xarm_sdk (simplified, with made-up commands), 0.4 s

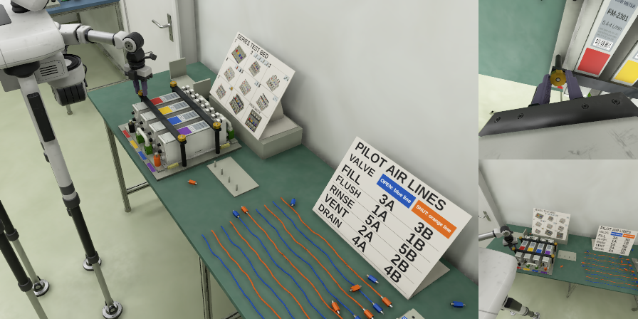R 532 92 154, 0 0 -100, 49 -87 0, 29. Base. Camera 53 -1466 1082, 41 65 -64, 85 -53 1
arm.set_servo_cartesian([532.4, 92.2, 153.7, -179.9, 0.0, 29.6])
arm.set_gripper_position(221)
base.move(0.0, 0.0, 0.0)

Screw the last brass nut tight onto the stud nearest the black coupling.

arm.set_servo_cartesian([533.2, 91.5, 153.7, -180.0, 0.0, -26.2])
arm.set_gripper_position(0)
base.move(0.2, -0.1, 0.0)
